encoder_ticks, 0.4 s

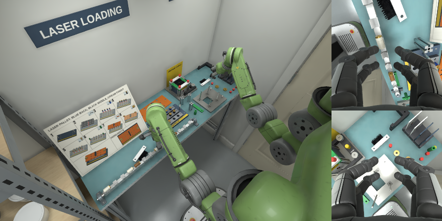R joints 19 -3 84 42 132 115 -112, 593 -423 166, 39 -31 -87, -62 -78 0, 30, tips 19 -23 146, 18 23 147, -18 23 147, -18 -23 147. L joints -7 -15 83 51 120 153 -69, 504 127 81, 6 -7 -100, 97 -24 7, 30, tips 18 23 147, 18 -23 147, -18 -23 147, -18 23 147. Torso joints 690. Base. Camera 151 381 874, 48 -40 -78, -64 -77 0
2269,2010,3003,2524,3554,3356,772,30,19,-23,146,18,23,147,-18,23,147,-18,-23,147,1963,1879,2989,2623,3409,3785,1265,30,18,23,147,18,-23,147,-18,-23,147,-18,23,147,690,0,0,2048

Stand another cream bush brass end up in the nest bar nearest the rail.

2269,2012,3022,2505,3552,3358,771,30,19,-24,146,18,23,147,-18,23,147,-18,-23,147,2168,1884,2915,2639,3653,3800,1312,30,18,23,147,18,-24,147,-18,-23,147,-18,23,147,683,0,0,2048
